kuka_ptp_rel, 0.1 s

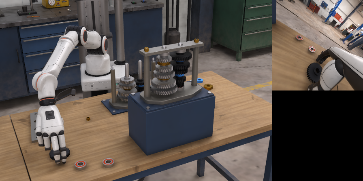R joints 20 59 48 12 48 -53, 877 -214 820, 1 0 -100, 99 11 1, 102, tips 21 5 177, 33 128 179, 9 128 178, -14 57 94, -30 55 84. Torso joints 425. Base. Camera 2159 -73 1676, -90 13 -43, 16 99 -2

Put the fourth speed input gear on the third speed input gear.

GRIP(90.5)
SET_thumb({thumb_x 0.0, thumb_y 5.5, thumb_z 0.0})
SET_index({index_x 0.0, index_y -4.6, index_z -0.5})
SET_middle({middle_x -0.2, middle_y -5.6, middle_z -0.2})
